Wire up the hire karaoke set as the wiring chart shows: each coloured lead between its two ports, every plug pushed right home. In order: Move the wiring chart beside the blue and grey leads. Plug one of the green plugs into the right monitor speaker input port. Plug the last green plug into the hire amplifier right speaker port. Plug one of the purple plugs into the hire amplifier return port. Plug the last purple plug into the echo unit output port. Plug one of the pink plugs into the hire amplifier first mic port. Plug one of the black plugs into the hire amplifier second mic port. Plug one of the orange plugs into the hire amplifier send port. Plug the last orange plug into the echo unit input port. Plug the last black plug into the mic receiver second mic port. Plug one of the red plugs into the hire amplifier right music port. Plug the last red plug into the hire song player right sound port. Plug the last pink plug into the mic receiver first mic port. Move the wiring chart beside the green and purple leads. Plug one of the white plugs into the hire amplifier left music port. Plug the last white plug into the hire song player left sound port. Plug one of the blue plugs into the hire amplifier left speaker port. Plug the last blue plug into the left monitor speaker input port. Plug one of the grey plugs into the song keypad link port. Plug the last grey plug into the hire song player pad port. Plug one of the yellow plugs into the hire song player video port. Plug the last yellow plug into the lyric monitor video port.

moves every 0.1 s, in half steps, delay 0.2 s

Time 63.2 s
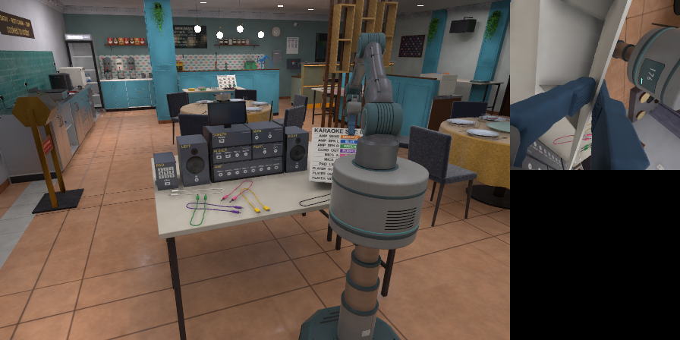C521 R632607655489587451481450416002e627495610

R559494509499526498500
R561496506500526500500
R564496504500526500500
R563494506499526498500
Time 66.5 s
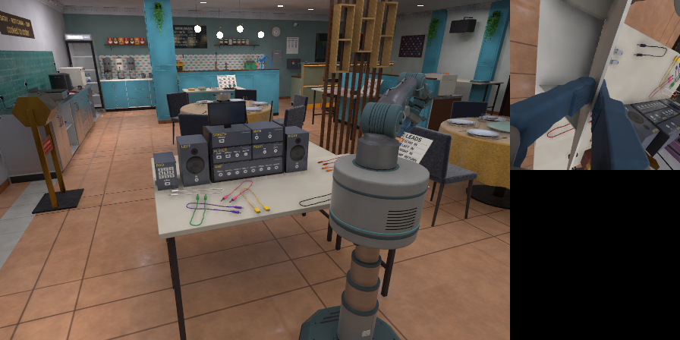C521 R704615673453587484417450474002e677536611

R492508493
R493506496
hold
R495498496
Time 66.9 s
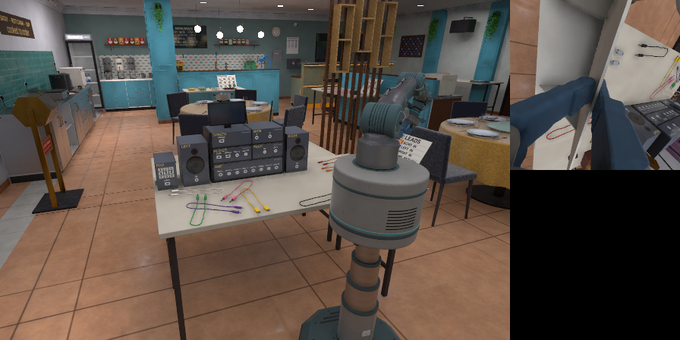C521 R703618673453587484417450474002e677536611

hold
R497496495
hold
hold
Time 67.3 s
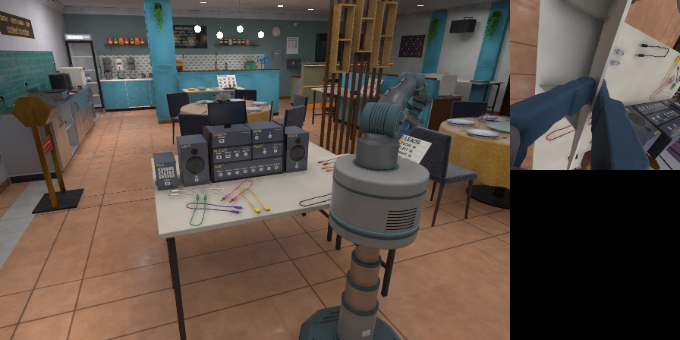C521 R703619673453587484417450474002e677536611

hold
hold
R494496494
R492496493
hold
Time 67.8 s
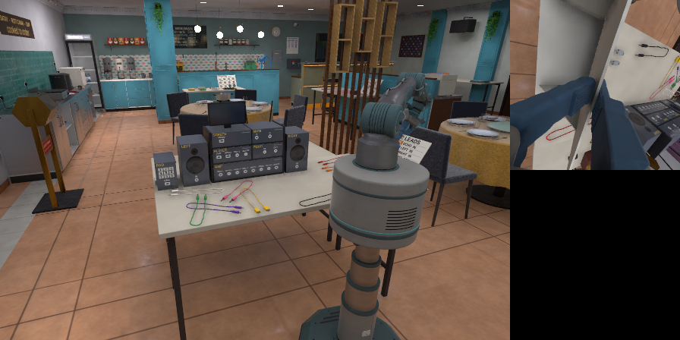C521 R703619673453587484417450474002e677536611

hold
hold
hold
R497498497502500501519
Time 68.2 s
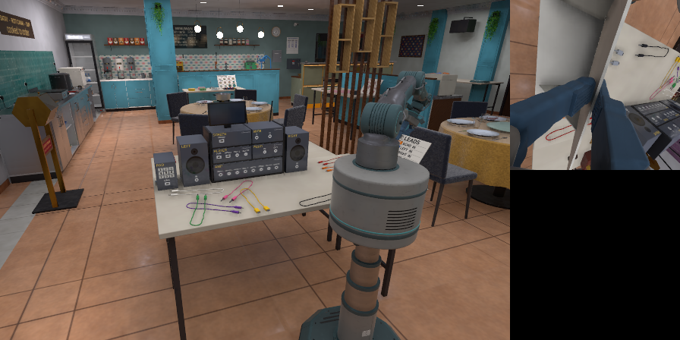C521 R702619673453587484417450474002e677534611

hold
hold
hold
hold
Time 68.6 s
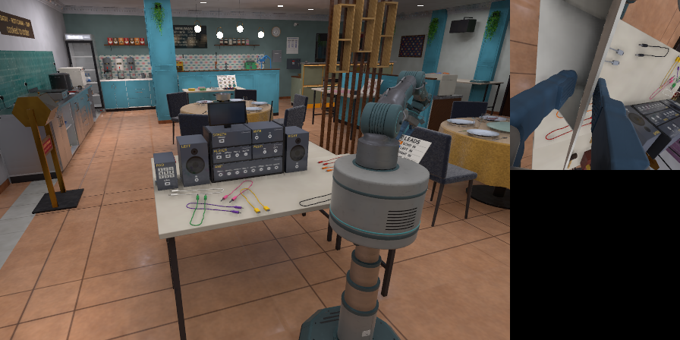C521 R702619673453587485417450473025e677534611

hold
R501486496
R504472495
R507458498
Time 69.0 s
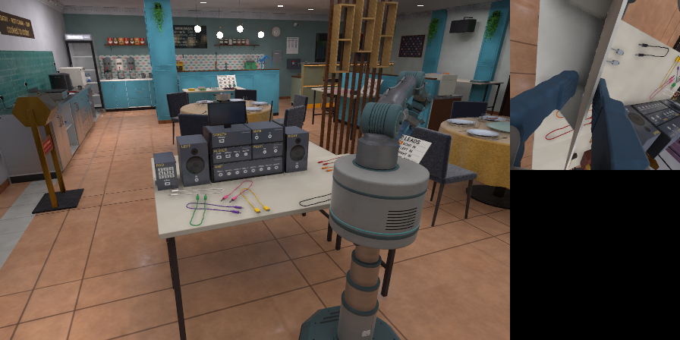C521 R702619673453587485418450473025e677534611

R507452498
R507454498
R505460497
R503470497
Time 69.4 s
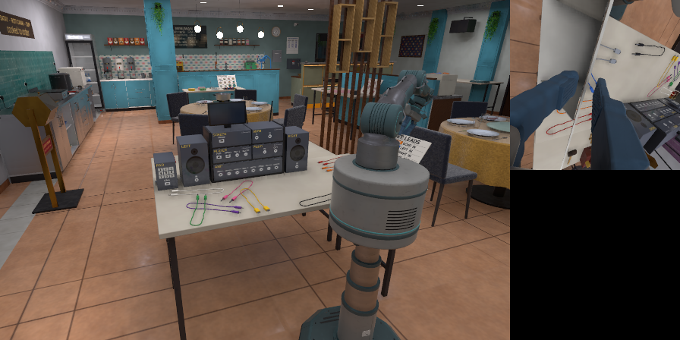C521 R704611673453587485417450473025e677533610

R501478498
hold
R497494497
hold
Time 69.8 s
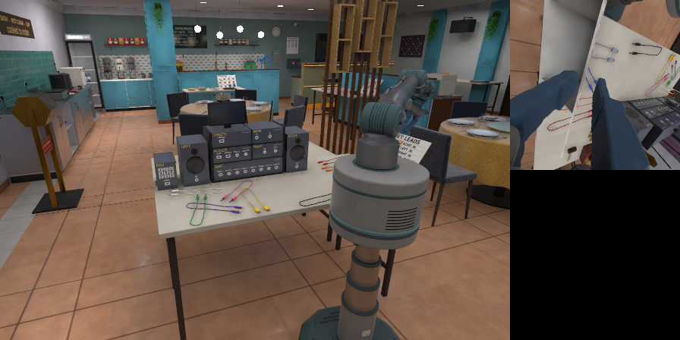C521 R706605673453587485417450473025e677533609

R496496494
hold
hold
R480486496500500500503
